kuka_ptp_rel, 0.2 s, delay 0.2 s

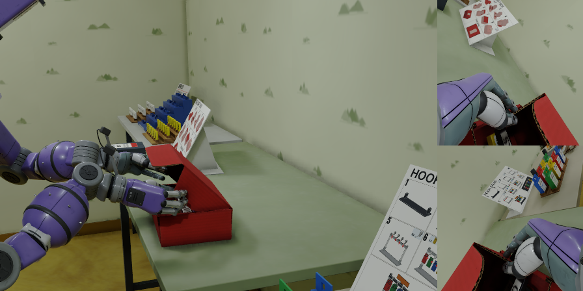R joints 40 23 -35 121 -28 -69 144, 567 -113 930, 85 48 -24, 43 -88 -22, 8, tips 14 34 124, 21 55 125, 4 59 126, -12 52 120. L joints 47 37 -41 120 -17 -64 152, 581 133 930, 79 -56 -24, -52 -83 22, 4, tips 14 -37 125, 22 -55 127, 4 -57 126, -12 -46 121. Torso joints 407. Base. Camera 301 -1289 1305, 29 93 -21, 95 -30 -3

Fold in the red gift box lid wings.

R: GRIP(34.3)
R: SET_thumb({thumb_x 1.0, thumb_y -10.7, thumb_z -0.5})
R: SET_index({index_x 0.1, index_y 15.6, index_z -0.9})
R: SET_middle({middle_x 0.0, middle_y 9.2, middle_z -1.0})
R: SET_ring({ring_x 0.0, ring_y 8.4, ring_z 0.5})
L: PTP_REL {A1 -0.03, A2 0.06, A3 0.03, A4 0.11, A5 0.03, A6 -0.05, A7 -0.01}
L: GRIP(0.0)
L: SET_thumb({thumb_x 1.6, thumb_y -0.3, thumb_z 0.2})
L: SET_index({index_x -0.7, index_y 1.2, index_z 0.5})
L: SET_middle({middle_x -0.1, middle_y 1.1, middle_z -0.2})
